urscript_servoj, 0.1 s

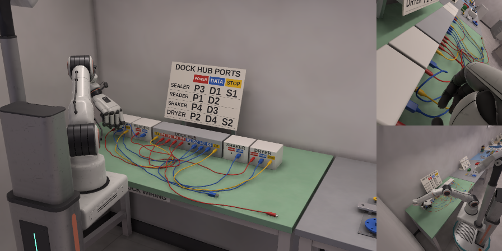R joints -33 49 67 -62 112 102, 626 239 62, -1 1 -100, -18 -98 0, 8, tips 24 45 155, 25 88 157, 9 61 105, -14 57 94, -30 56 85. Torso joints 521. Base. Camera -1091 -895 831, 87 36 -35, 38 -92 -1
servoj([-0.5768, 0.8506, 1.1613, -1.0823, 1.9586, 1.7841])
rq_move(240)
set_thumb([0.024, 0.045, 0.155])
set_index([0.025, 0.088, 0.157])
set_middle([0.009, 0.061, 0.105])
set_ring([-0.014, 0.057, 0.094])
set_little([-0.030, 0.056, 0.085])
set_torso([0.521])
set_base([0.000, 0.000, 0.0000])

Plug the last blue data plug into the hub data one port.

servoj([-0.5655, 0.7539, 1.2933, -1.0585, 1.9524, 1.8401])
set_thumb([0.024, 0.046, 0.155])
set_index([0.025, 0.087, 0.157])
set_middle([0.009, 0.062, 0.105])
set_little([-0.031, 0.056, 0.084])
set_base([0.000, 0.000, 0.0002])
